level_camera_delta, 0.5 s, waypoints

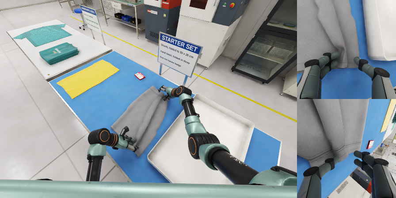R 112 659 585, -42 68 60, -58 -71 40, 36, tips 0 -27 146, 12 26 147, -12 26 147. L -85 679 197, 55 83 10, 65 -35 -68, 36, tips 0 27 146, 12 -26 147, -12 -27 147. Base. Head 1 51. Camera 714, 0 78 62, 100 0 0

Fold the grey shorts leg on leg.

R484485510500505485499t500500500i500500500m500500500 L500501501500499500501t500500500i500500500m500500501 B500500500
